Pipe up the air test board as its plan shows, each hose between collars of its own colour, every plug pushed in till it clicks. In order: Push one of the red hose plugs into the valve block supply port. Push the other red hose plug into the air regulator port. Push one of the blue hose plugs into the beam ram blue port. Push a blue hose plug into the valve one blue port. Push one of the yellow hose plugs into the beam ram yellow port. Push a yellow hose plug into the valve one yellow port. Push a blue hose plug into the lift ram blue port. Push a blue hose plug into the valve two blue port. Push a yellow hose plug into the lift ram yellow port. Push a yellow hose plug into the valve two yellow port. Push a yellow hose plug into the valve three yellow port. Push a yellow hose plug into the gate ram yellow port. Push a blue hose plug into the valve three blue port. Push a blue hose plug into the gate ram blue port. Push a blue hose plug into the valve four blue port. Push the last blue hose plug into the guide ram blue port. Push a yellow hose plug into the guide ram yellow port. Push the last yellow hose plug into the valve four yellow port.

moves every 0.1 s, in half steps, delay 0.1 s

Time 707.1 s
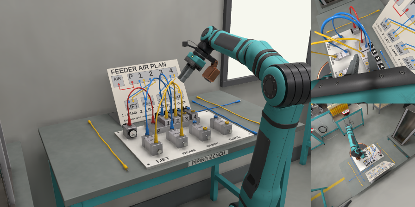C520 R526594582439578491473490596025

R517472587576476516500
R521498598586476513500
R526512603590478507500
R529522612592480500500
R535530623592480494500
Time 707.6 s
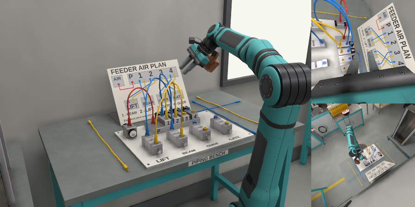C520 R529590599432571517461445574025

R539538635589476484500
R544544645587472477500
R546552651585468469500
R547558655581468464500
R549562654579468458500
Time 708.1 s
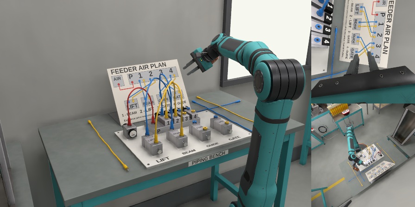C520 R536597624434562542444421526025

R550566652576468455500
R552570649574468449500
R554576649570468444500
R554584649564470438500
R556590650558470433500
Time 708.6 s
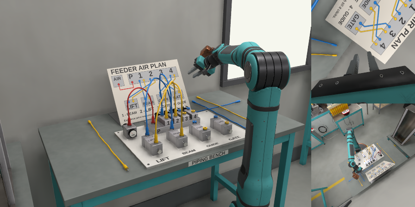C520 R547611655442557558420446474025

R557596648555470430500
R556600644552470433500
R555608634545474444500
R551610620535480457500
R540596592523488474500
